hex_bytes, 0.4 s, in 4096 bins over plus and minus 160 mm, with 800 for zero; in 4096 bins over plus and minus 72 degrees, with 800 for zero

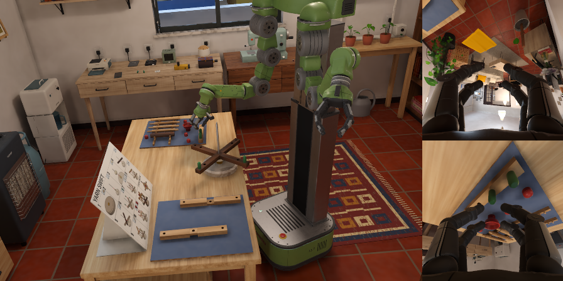R -144 944 1851, -29 91 31, -72 0 -69, 28, tips 18 -22 146, 18 22 147, -18 22 146, -18 -22 147. L 340 570 1011, -30 70 -65, 91 0 -42, 37, tips 19 27 146, 18 -26 146, -18 -26 146, -18 26 147. Base. Camera 1032, -4 50 87, 100 7 0

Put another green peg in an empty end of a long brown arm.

8437F588C800800800C56800800800800800800800800800800800800800800800800800800B55800800800800800800800800800800800800800800800
